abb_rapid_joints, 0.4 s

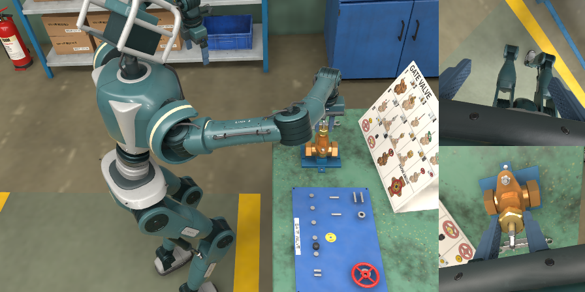R joints 112 46 -121 86 -74 76 161, 519 -291 141, 0 0 -100, -80 59 0, 32. L joints 111 48 -79 126 -63 102 -98, 313 160 287, 0 0 -100, 0 -100 0, 110. Torso joints 372. Base. Camera -250 -1054 1196, 31 62 -72, 84 -53 -9
T_ROB_R: MoveAbsJ [111.7,45.8,-121.0,86.1,-73.7,76.3,160.7], vmax, fine, tool0;
T_ROB_R: g_MoveTo 31.8;
T_ROB_L: MoveAbsJ [110.7,48.0,-79.0,125.8,-62.8,102.5,-97.7], vmax, fine, tool0;
T_ROB_L: g_MoveTo 110.0;
Set_torso [372.1];
Set_base [0.0,0.0,0.0];

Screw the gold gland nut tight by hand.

T_ROB_R: MoveAbsJ [111.7,45.7,-121.0,86.0,-73.7,76.3,160.7], vmax, fine, tool0;
T_ROB_R: g_MoveTo 42.8;
Set_base [-0.2,-0.1,0.0];
